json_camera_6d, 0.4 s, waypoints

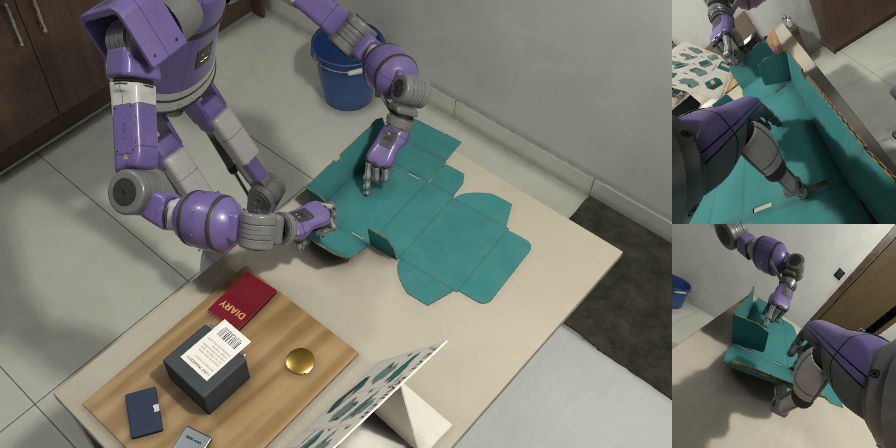R -37 21 1746, 25 46 85, 72 -67 15, 30, tips 16 16 107, 16 78 108, 6 44 75, -10 40 66. L 102 -111 1925, 2 64 77, 55 -65 52, 71, tips 17 14 122, 15 -102 125, 6 -43 74, -10 -40 66. Base. Camera 2246, -3 -63 -78
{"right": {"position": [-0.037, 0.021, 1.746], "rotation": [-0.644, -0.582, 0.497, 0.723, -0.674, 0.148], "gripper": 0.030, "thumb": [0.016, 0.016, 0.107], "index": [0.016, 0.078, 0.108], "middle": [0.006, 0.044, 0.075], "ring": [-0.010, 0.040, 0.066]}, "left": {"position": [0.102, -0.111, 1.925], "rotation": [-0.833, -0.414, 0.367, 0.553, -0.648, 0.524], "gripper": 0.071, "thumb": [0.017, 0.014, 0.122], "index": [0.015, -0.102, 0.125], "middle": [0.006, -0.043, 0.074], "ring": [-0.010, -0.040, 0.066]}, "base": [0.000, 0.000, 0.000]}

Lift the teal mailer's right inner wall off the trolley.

{"right": {"position": [0.001, -0.049, 1.737], "rotation": [-0.644, -0.583, 0.495, 0.723, -0.675, 0.146], "gripper": 0.030, "thumb": [0.017, 0.016, 0.107], "index": [0.016, 0.078, 0.108], "middle": [0.006, 0.044, 0.075], "ring": [-0.010, 0.040, 0.066]}, "left": {"position": [0.103, -0.102, 1.940], "rotation": [-0.829, -0.422, 0.367, 0.559, -0.654, 0.510], "gripper": 0.056, "thumb": [0.010, 0.005, 0.124], "index": [0.015, -0.089, 0.127], "middle": [0.006, -0.043, 0.074], "ring": [-0.010, -0.040, 0.066]}, "base": [0.000, 0.000, 0.000]}
